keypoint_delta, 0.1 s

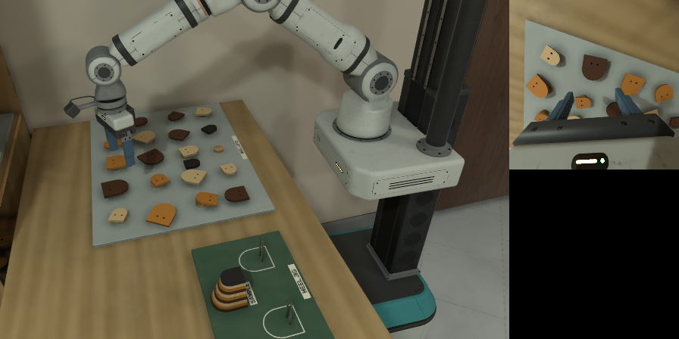R -323 600 911, 0 100 0, -64 0 77, 78. Base. Camera 709, 0 58 81, 100 0 0

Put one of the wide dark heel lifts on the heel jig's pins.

R469537478486501491510500508 B500500500
